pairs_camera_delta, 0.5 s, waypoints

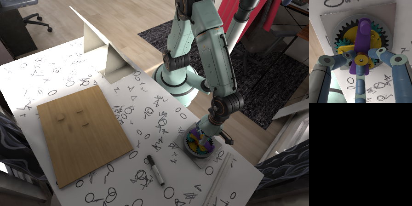R 217 149 754, -8 59 81, -99 2 -11, 25, tips 0 -18 148, 22 13 147, -16 9 147. Base. Camera 753, 9 -59 -80

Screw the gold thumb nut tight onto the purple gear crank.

position x=+0 y=+0 z=+0 grip=-17 thumb thumb_x=+0 thumb_y=+10 thumb_z=-5 index index_x=-10 index_y=-6 index_z=-4 middle middle_x=+10 middle_y=-6 middle_z=-5 | base forward=+0 left=+0 turn_left=+0.0
